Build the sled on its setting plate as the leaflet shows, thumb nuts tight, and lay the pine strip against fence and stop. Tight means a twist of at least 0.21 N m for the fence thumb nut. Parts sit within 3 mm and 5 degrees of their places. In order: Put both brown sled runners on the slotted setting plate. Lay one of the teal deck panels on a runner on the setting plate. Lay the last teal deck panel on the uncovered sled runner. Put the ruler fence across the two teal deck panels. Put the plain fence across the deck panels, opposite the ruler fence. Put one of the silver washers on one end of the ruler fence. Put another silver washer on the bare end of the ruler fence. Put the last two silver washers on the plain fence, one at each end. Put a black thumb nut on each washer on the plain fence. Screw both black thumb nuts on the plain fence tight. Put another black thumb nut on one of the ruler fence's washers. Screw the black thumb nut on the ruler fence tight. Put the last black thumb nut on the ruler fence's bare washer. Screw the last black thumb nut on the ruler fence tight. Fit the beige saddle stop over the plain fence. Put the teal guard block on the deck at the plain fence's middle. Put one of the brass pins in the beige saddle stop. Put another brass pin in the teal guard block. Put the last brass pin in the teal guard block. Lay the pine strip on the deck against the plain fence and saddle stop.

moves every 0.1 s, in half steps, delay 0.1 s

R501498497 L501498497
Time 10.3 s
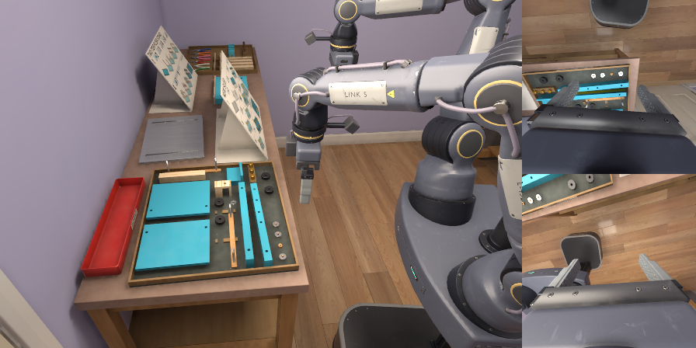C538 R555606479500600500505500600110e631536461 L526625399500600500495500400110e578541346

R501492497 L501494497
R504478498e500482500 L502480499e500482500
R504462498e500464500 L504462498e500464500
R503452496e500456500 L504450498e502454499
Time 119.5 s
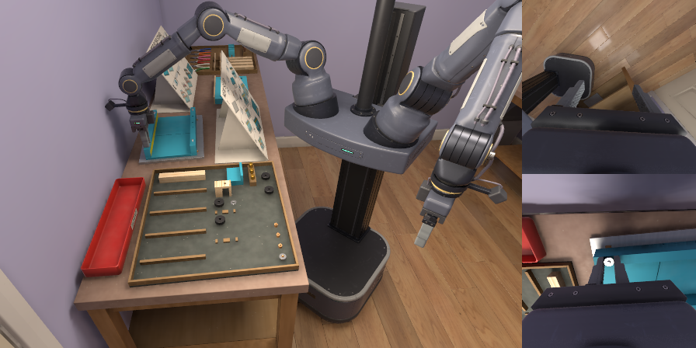C538 R400664501501600500485500599017e465565517 L597646383499600501440500420090e630530424

hold
hold
hold
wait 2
R504474500 L524498499500494500460
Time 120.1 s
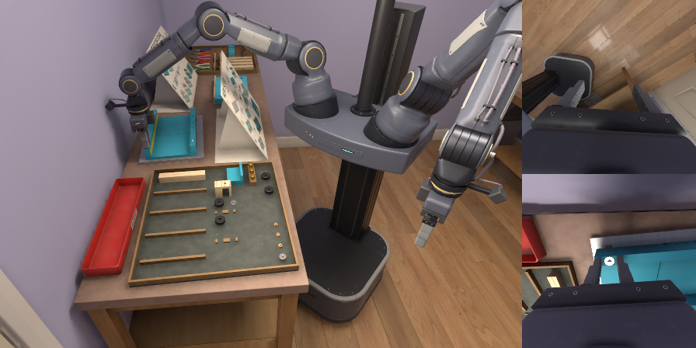C538 R400664500501600500485500599028e465565517 L597647383499600501440500420090e630530424

R513448494 L550500498500486500460
R536440478 L576502496500480500460
R558454464 L587510495499478498460
R575472449 L581534496499478498460
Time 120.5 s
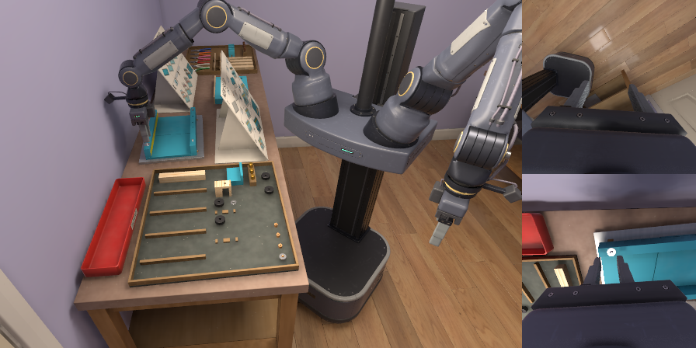C538 R403656498501600500485500599028e468558517 L606647382500600501448500415066e633529426

R585492442 L565554497500482500473
R589504440 L538556497500490500500
R590504442 L517546498
R590504442500502500500 L504526503
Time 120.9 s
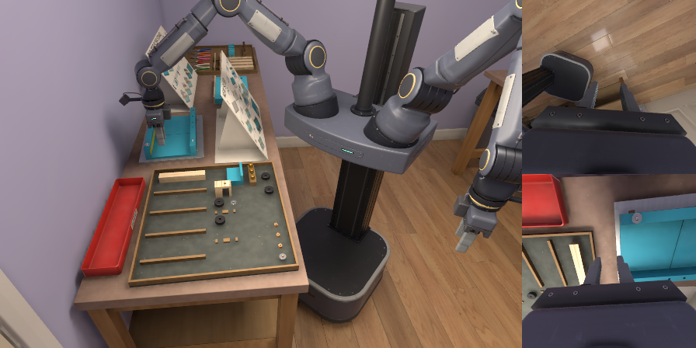C538 R421653487500600500485500599028e477547512 L620656381500600501459501409033e635533422

R590504442
R588504443
R590504442
R588504443
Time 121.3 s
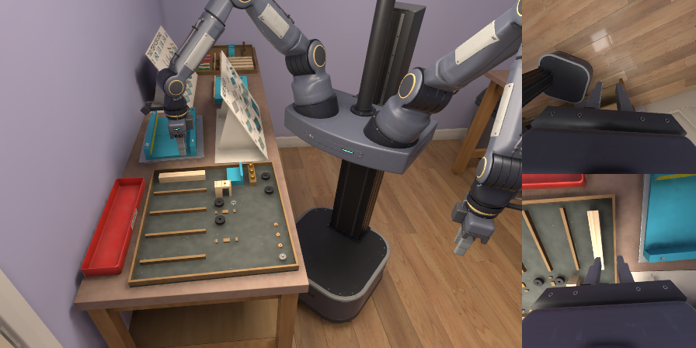C538 R440655474500600500486500599028e486541505 L620660381500600501459501409025e635534419

R591506440
R590506442
R590504442500502500500
R588504443
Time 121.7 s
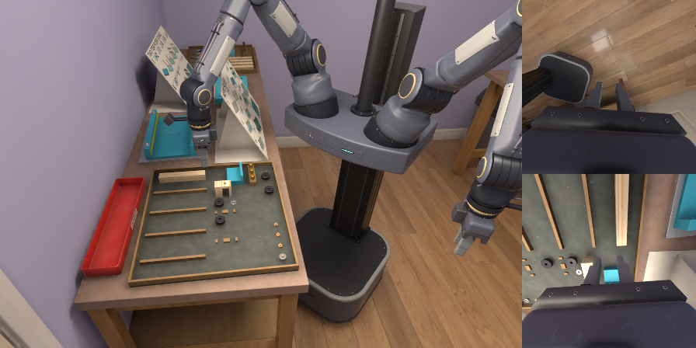C538 R460656460500600500485500599028e495538498 L620660381500600501459501409025e635534419

R589504440
R588506443
R588504443
R588504443
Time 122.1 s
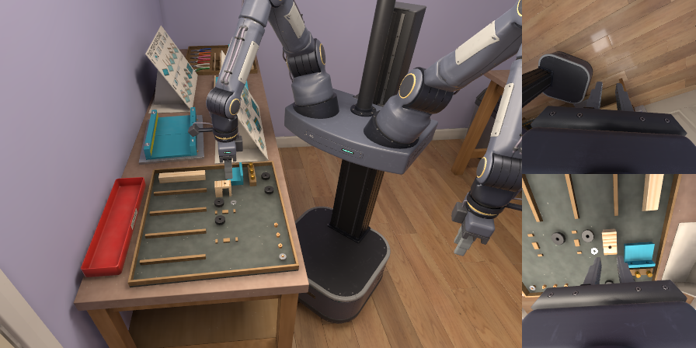C538 R479657447500600500487500599028e506537489 L620660381500600501459501409025e635534419

R588504443499502498500
R588506443
R588506443
R588504443500500500500
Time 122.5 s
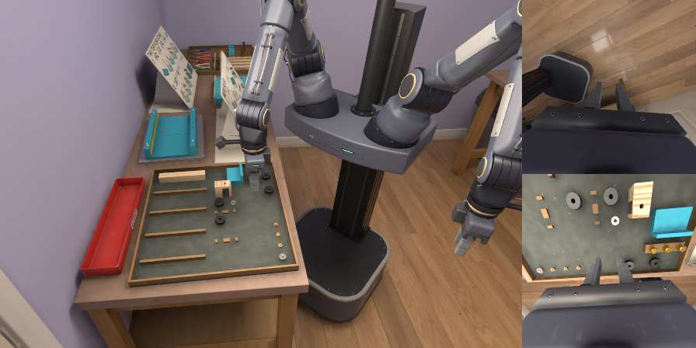C538 R499658435500600500487500599028e517539480 L620660381500600501459501409025e635534419

R588504443
R588504443
R588504443
R590504442
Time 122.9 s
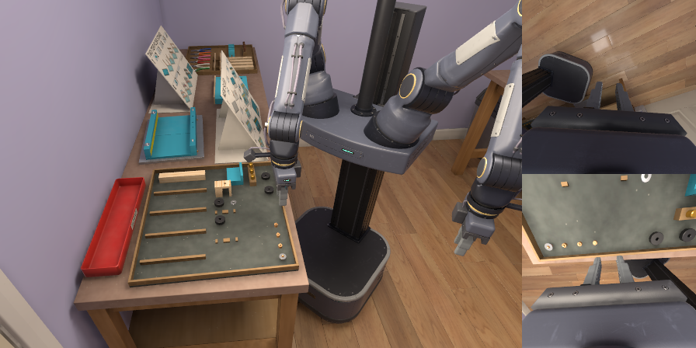C538 R518660422500600501488499599028e530543473 L620660381500600501459501409025e635534419

R590504442500502500500
R586504444
R586504444
R590506442
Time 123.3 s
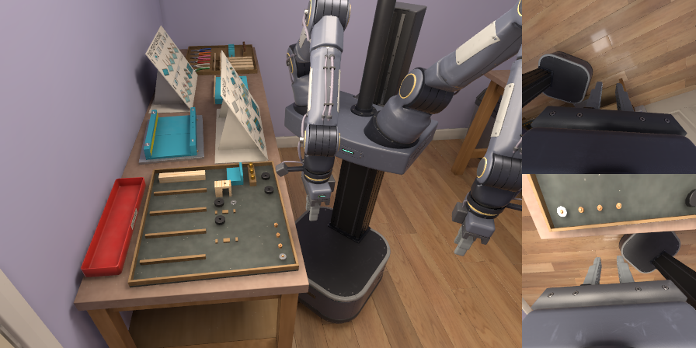C538 R537661409500600501489499599028e542550467 L620660381500600501459501409025e635534419

R586506444
R573504453
R553500467497502499500
R528500484 L499498503
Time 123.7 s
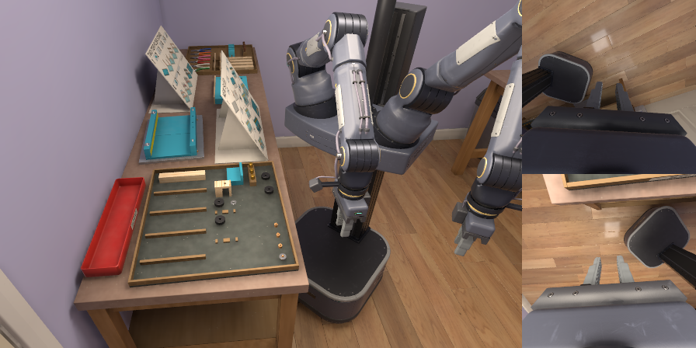C538 R555662397500600501488499599028e552560462 L620660381500600501459501409025e635534419

R507498496
hold
hold
hold
hold
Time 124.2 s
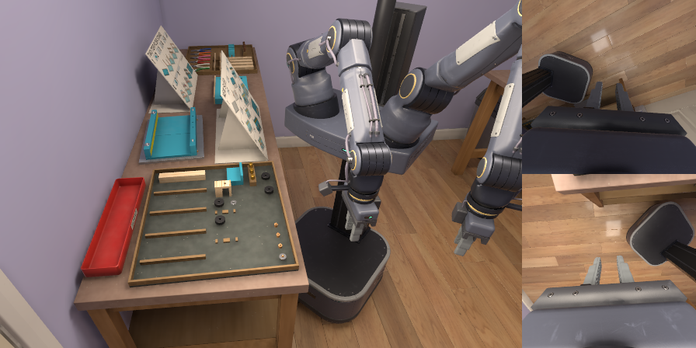C538 R559662394500600500489500599028e554562461 L620660381500600501459501409025e635534419

R497500504
hold
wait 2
B500500497
B501501490
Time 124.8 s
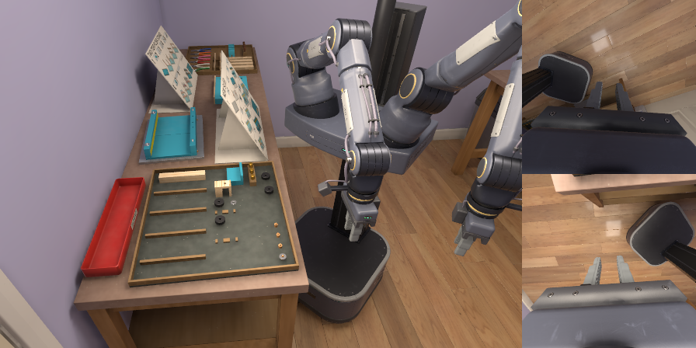C538 R558662395500600500489500599028e554562461 L620660381500600501459501409025e635534419

B501502479
R499498503 B502502467
B503503457
B503504448
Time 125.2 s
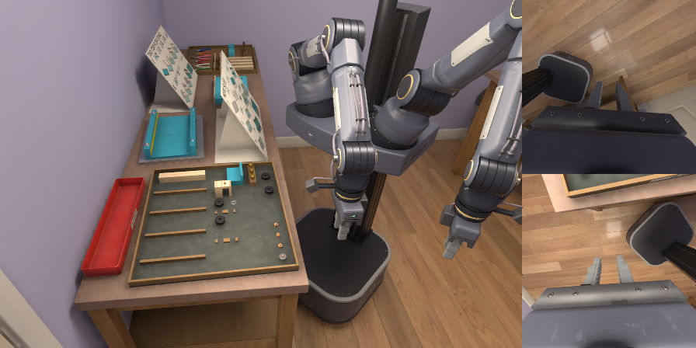C538 R550662396500600500497500600028e551562462 L610660378500600501452501412025e629534416

B503504438
B504505433
B505505427
B505505423
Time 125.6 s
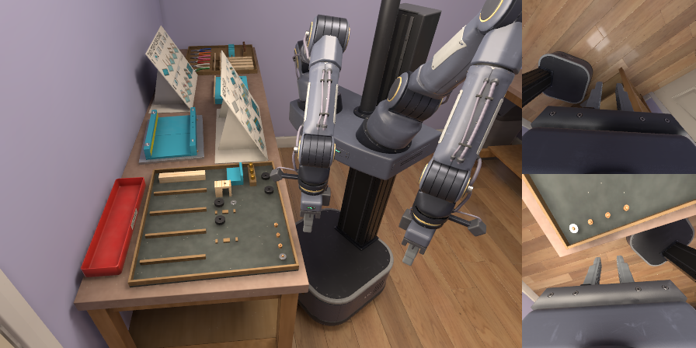C538 R528662403500600500516500599028e543562467 L584660374500600501437501423025e611534408

B505505423
B505506422
B505506425
B504505427
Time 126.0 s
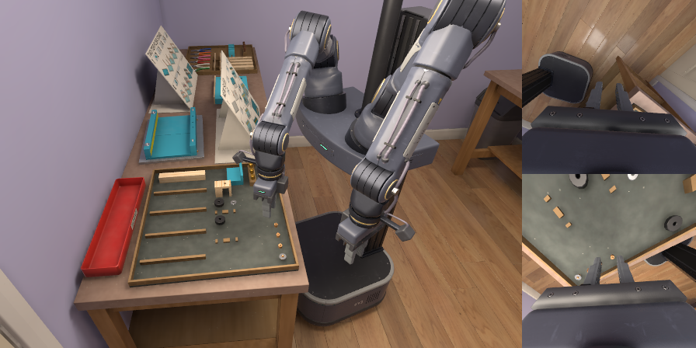C538 R504662417501600500539500592028e533562476 L551660375500600501420501440025e586534402

B504504432
B504504437
B503504447
B502503457
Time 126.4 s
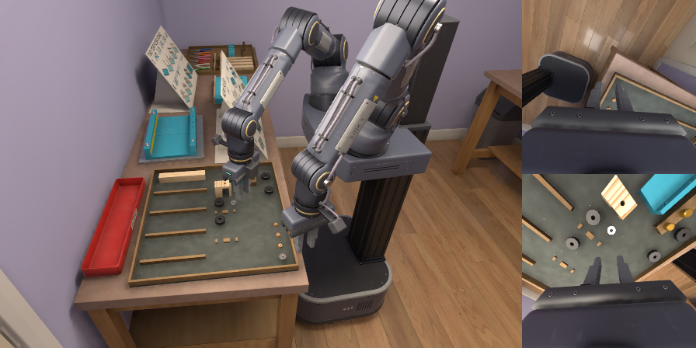C538 R486662433501600500556500583028e527562485 L525660383501600500410501457025e563534402

B502503467
B502502477
B501501489
hold
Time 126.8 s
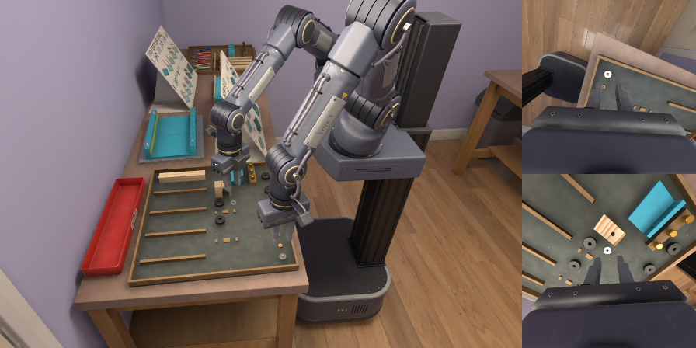C538 R480662441501600500563500577028e524562490 L513660387501600500406501465025e551534404

hold
hold
hold
R501520497500498500500 L508518498500498500500
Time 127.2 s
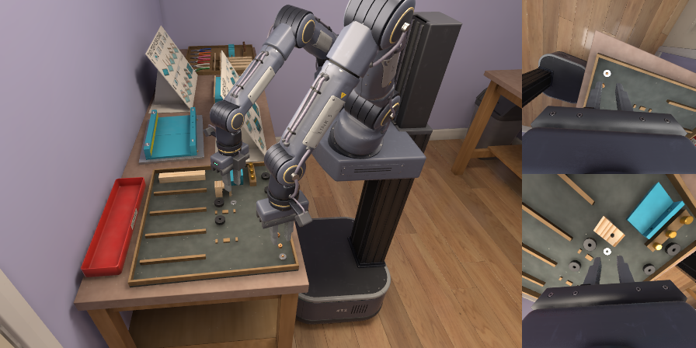C538 R480662441500600500563500577028e524562491 L513660387501600500406501465025e551534404

R503540492500496500500 L514538497500496500500
R503550492 L512550496
R501546497 L504548500
R502540504 L504542503
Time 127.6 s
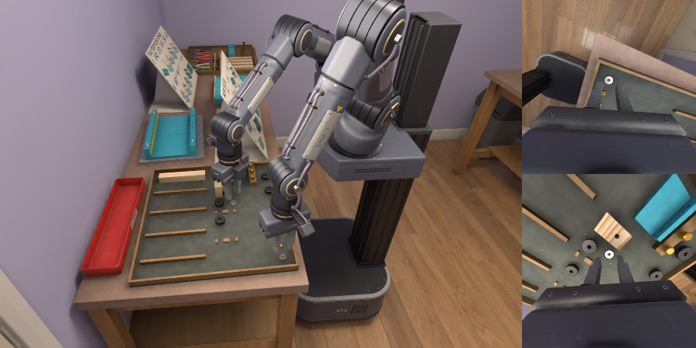C538 R480671439501600501562499578028e523567489 L515668386501600501407501463025e547538401

R502528504 L501530502498500501500
R503516501 L501516502
R503508501 L501508502
R501504502 L503504501
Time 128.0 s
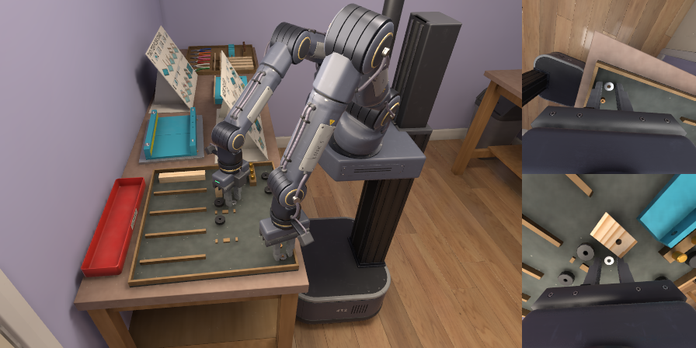C538 R480677439501600500562499578028e522572487 L515675387501600500407501463025e543543398

R502504504 L503504501
hold
hold
R501502502500500500484 L501498502500500500488
hold
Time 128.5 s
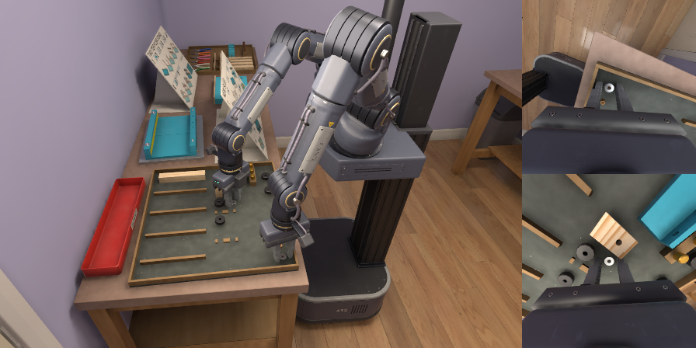C538 R480677439500600500562500578028e522572487 L515676387500600500407500463025e542544397

hold
hold
hold
R504502503500500500500
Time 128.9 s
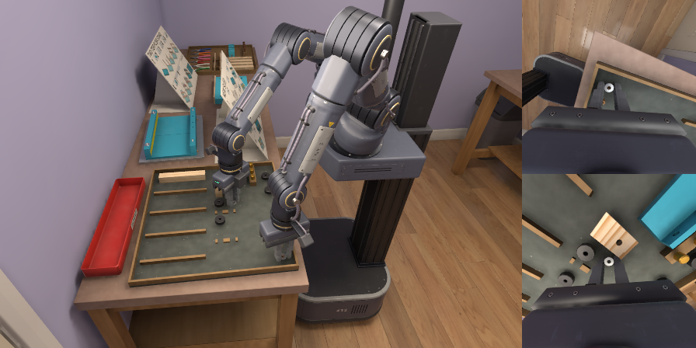C538 R480677439500600500562500578017e522572487 L515676387501600500407501463018e542544397

hold
hold
R504490503
R502476504 L501496502
R501456502 L502486504
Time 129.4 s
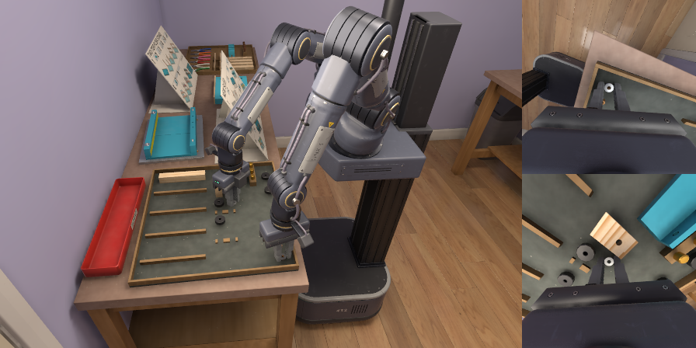C538 R480677439500600500562500578017e522572487 L515676386501600500407501463018e542544397

R500446504 L502474504
R495434512 L500456504
R487428520 L497444508
R475428530500502500500 L486434522
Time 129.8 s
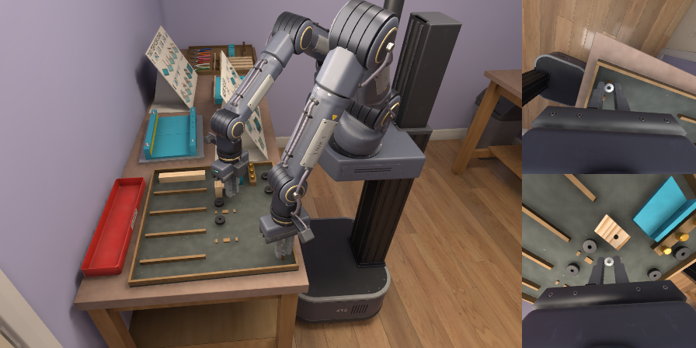C538 R479666440500600500562500578017e523565490 L515670387500600500407500463018e545540400

R464438545500504500500 L476434537500502500500
R451454558500504500500 L460448555500504500500
R442470567500504500500 L447468573500504500500
R435486577502504499500 L438486582500504500500
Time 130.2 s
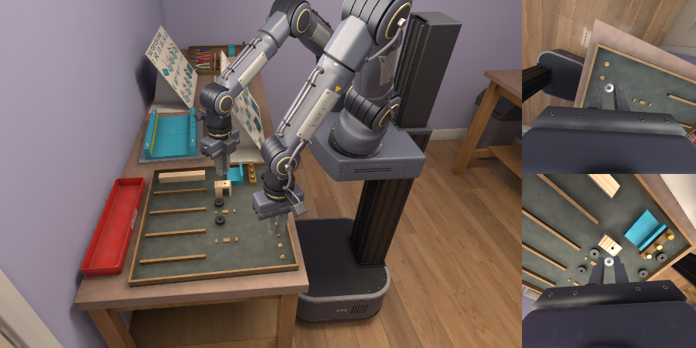C538 R471653449500600499564500577017e521556497 L509657394500600500406500465018e550532407

R434496579500504500500 L437494585500504500500
R434502584501504502500 L435498590500506500500
R440502586501506502500 L435498590501506502500
R443502588500506500500 L437498589501504502500
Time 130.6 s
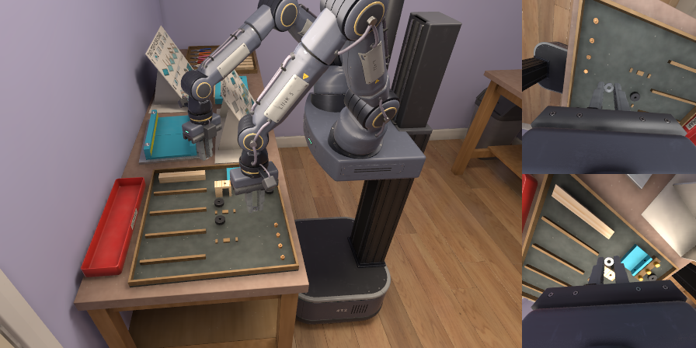C538 R457651465500600500566500575017e513555506 L495656412501600500405501468018e541533412

R447502591500504500500 L437498589500504500500
R450502594500504500500 L435500590500506500500
R452502597500506500500 L435500590501506502500
R458504599500506500500 L438498591501504502500
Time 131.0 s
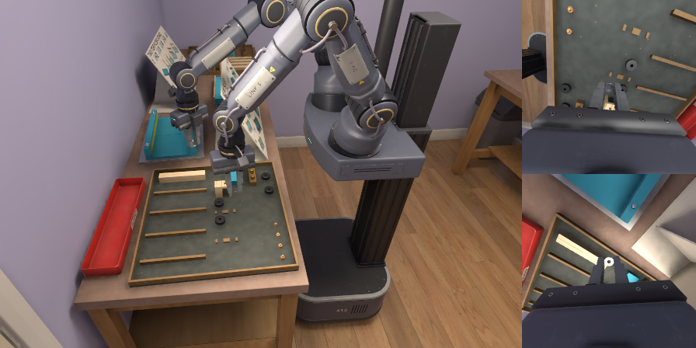C538 R444652485500600500569500573017e505555516 L481656431501600500404501471018e529536420

R463502601501504502500 L439498593500504500500
R469502605501504502500 L440498595500506500500
R474502605500506500500 L442498595501506502500
R479502602500506500500 L446498594501504502500
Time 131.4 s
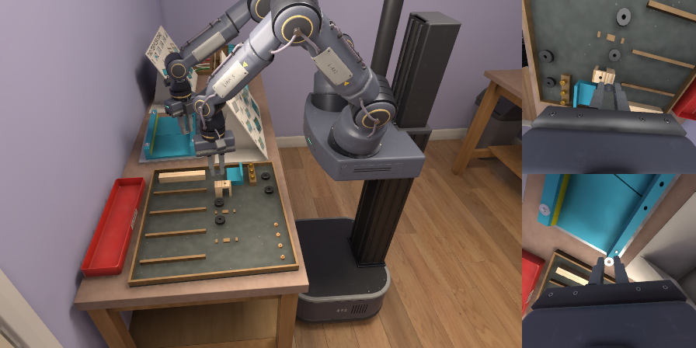C538 R435653506500600500571500570017e500554527 L467656451501600500403501475018e517541430

R483502605500504500500 L448498597500504500500
R487502605500504500500 L451498596500506500500
R490502606500506500500 L452500597501506502500
R496502605 L455500598501504502500
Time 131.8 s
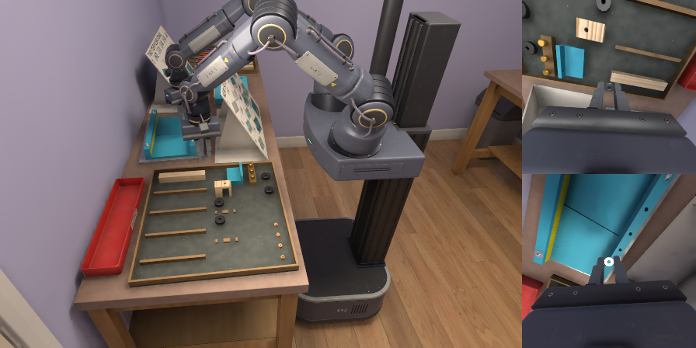C538 R431654529500600500574500567017e497554539 L455656471501600500402501479018e508548442

R500502605501504502500 L458498599501504502500
R500502605501506502500 L460498600501506502500
R500502605 L460498600
R501502584502504499500 L469500582500504500500
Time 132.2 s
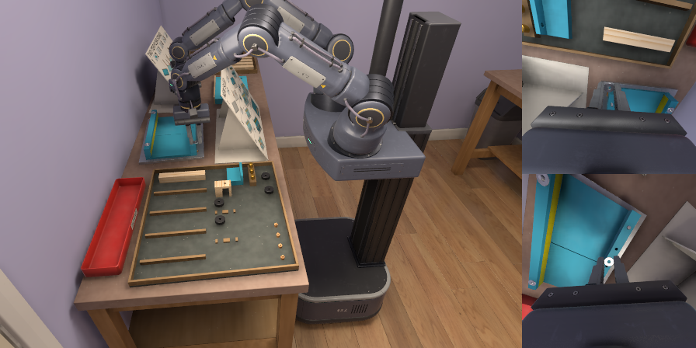C538 R430655552500600500577500564017e496553551 L445656493500600500402500482018e501556456

R502500564 L476500561
R502498530 L488498530
R503498510500500500500
hold
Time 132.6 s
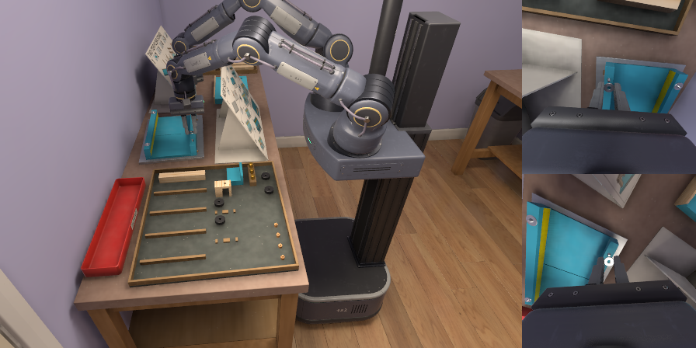C538 R430655566500600500578500563017e496554558 L439656507501600500401501484018e498565467

R503498496
hold
hold
R503498496 L503498496
R504498496 L502498495
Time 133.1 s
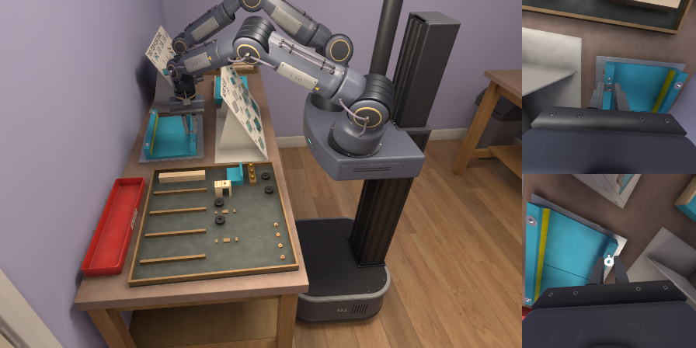C538 R430655566500600500578500563017e496554558 L439656507501600500401501484018e498564466

hold
hold
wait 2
R501502497 L504504500
R501506497498500501500 L504508500500502500500
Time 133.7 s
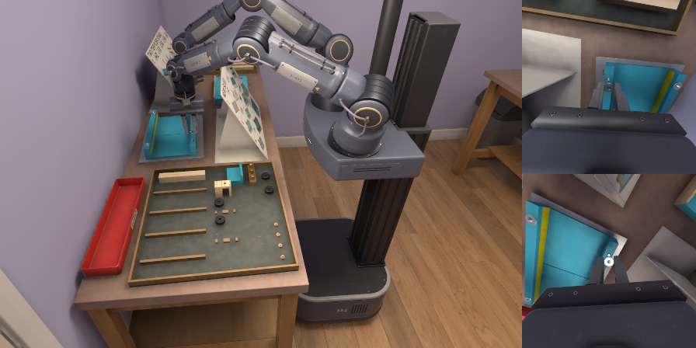C538 R430655566500600500578500563017e496554558 L439656507501600500401501484018e498564466

R502508499 L504510498
R503508501 L502510499
R502510499 L502510499
R502510499 L502510499
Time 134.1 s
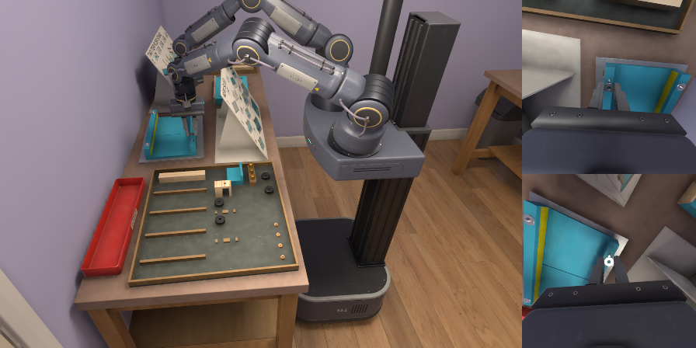C538 R430657566500600499578500563017e495555559 L439658507501600500401501485018e498565466

R502510499 L504510498
R502508499 L504510498
R502508499 L502510499
R502508499 L502510499501500502500
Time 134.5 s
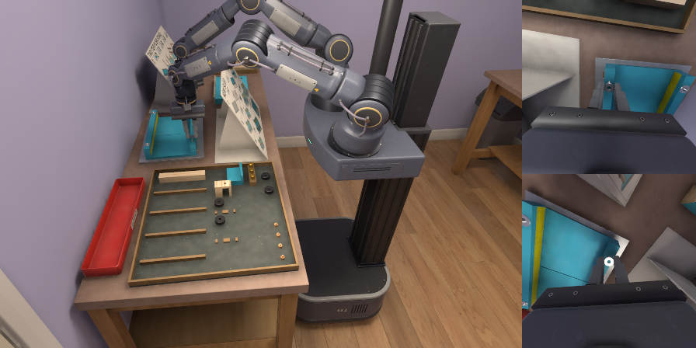C538 R430660566500600499578500563017e494556559 L439660507501600500401501485018e497567467

R504510498 L502508499
R504508498 L504508498
R502508499 L504510498
R502508499 L502510499
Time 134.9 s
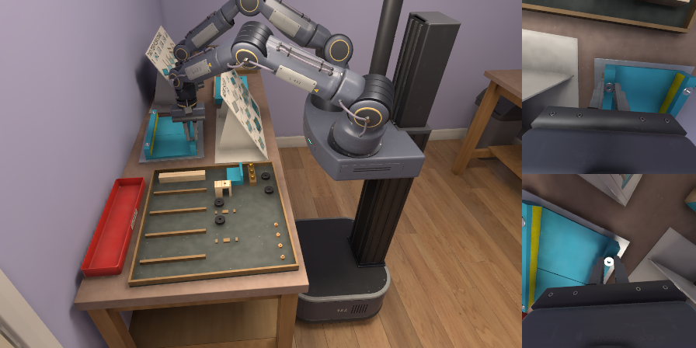C538 R430662566500600499578500563017e494557559 L439663507500600500401500485018e497568467

R502508499 L502510499
R504508498 L502508499
R502496499 L502498499
hold
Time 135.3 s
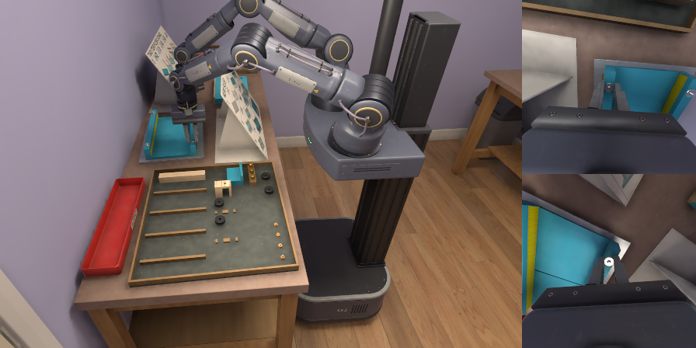C538 R430664566500600499578501563017e493559559 L439664507500600500401500485018e497569467

hold
hold
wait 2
R504498498500500500515 L504498498500500500515
R504498498500500500511 L504498498500500500511
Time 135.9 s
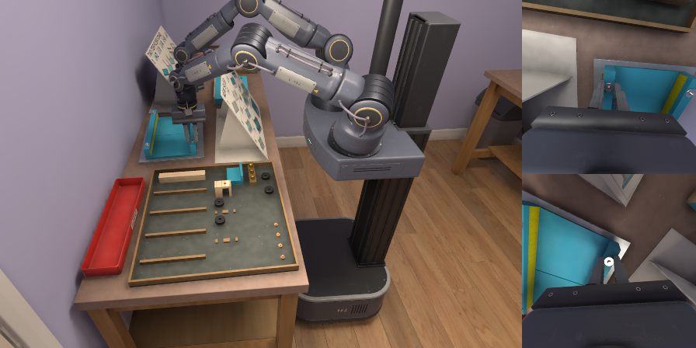C538 R430664566500600499578501563017e493558559 L439664507500600500401500485017e497569467

hold
hold
R502498499
hold
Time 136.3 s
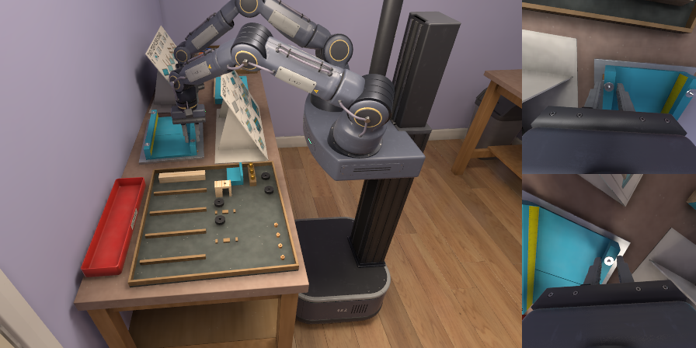C538 R430664566500600499578500563028e493558559 L439664507500600500401500485028e497568467

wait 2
R503472492 L506480486500494500508
R501448479500496500513 L514464469500484500500
R498448450500488500500 L521468447500474500500
R497464421500480500500 L526488431500466500500
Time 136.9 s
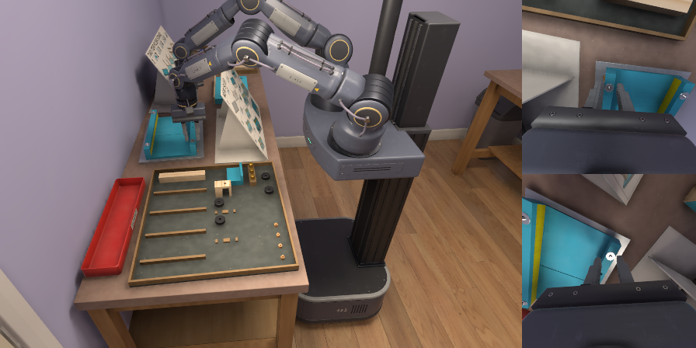C538 R430658564500600499577501564028e495555558 L440661504500600500402500479028e498564465

R495480400500476500500 L528498421500462500500
R495492391500474500500 L530498421500462500500
R494498389500472500500 L530498421500462500500
R494498394501472502500 L530498425500462500500
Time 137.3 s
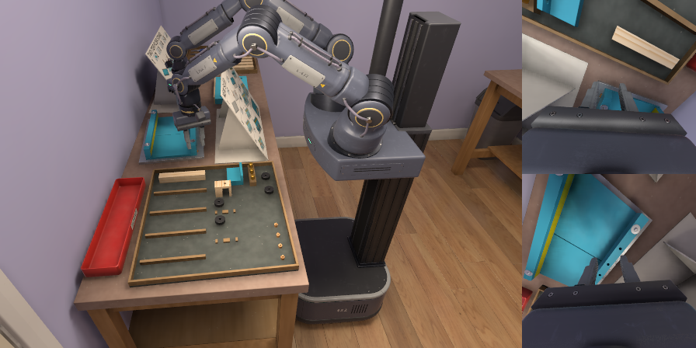C538 R428654544500600499565500576041e496554549 L446659488500600500411500454036e502555455

R495500391500474500500 L530498425500462500500
R494498389500474500500 L529498423500462500500
R497498390500472500500 L529498423499462498500
R499498394500472500500 L530498425499462498500
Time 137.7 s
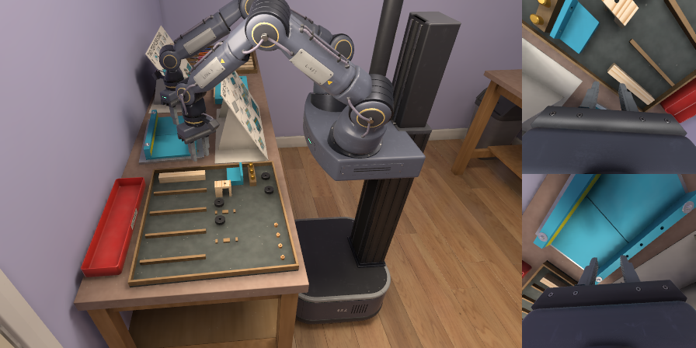C538 R427654521501600500548500588041e495558537 L452659472499600500428500431036e507548447

R505500393500470500500 L530498425498462501500
R513500395498468501500 L529498428498464501500
R525498396498466501500 L530498425500462500500
R535498400500464500500 L529498423500462500500
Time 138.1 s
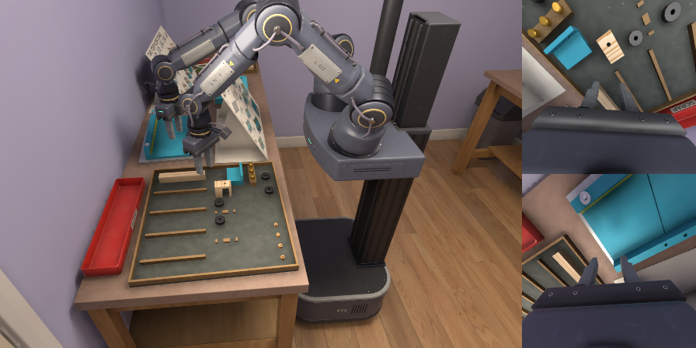C538 R428654497501600500527500596041e495565526 L458659455500600499450499413036e511544441

R545498411501464502500 L528498426500462500500
R556500419498462501500 L529498428500462500500
R568498431498462501500 L530498425499462498500
R577498444500464500500 L528496426500464500500
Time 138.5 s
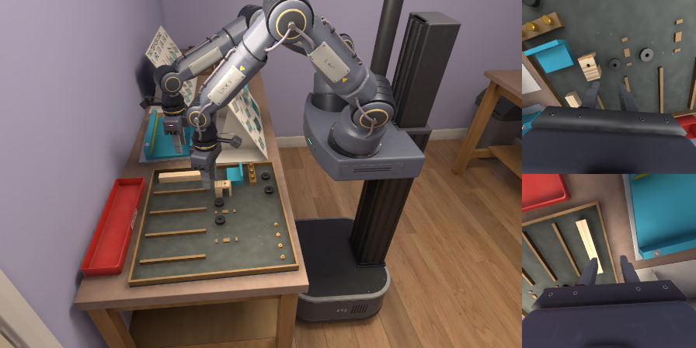C538 R437654477500600500499500600041e499566516 L464659439500600500478500403036e516541434

R590498456500464500500 L530498425500462500500
R598498467500464500500 L528502430498464501500
R607498478500464500500 L523518446497472499500
R608498489500468500500 L515530468500482500500
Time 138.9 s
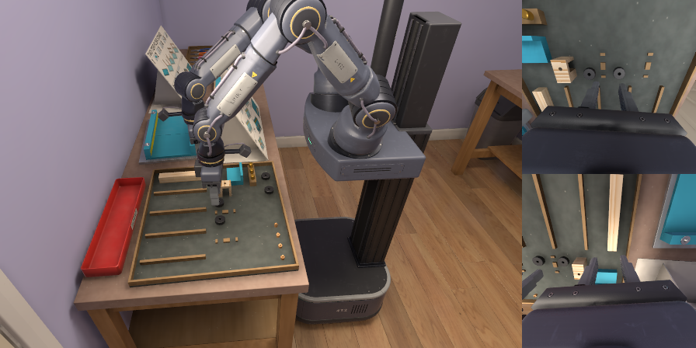C538 R456654466500600500472500596041e507556512 L470659422500600500505500400036e520539427

R611498499499470498500 L506524486500492500500
R610498506499470498500
R612498509500472500500
R608500511500474500500
